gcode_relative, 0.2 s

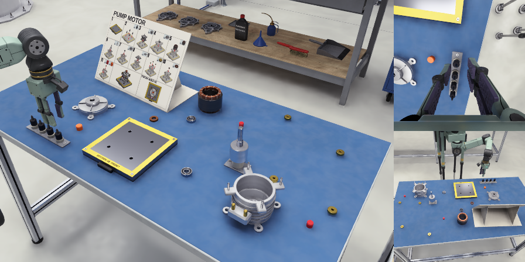R 666 135 123, 0 0 -100, -99 13 0, 34. Base. Camera -71 -629 796, 74 29 -61, 36 -93 0

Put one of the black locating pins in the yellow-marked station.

G91 G1 X-0.3 Y0.1 Z-0.2 A0.0 B0.0 C0.0 S33.0
M100 (base) 19.9 -15.5 2.7
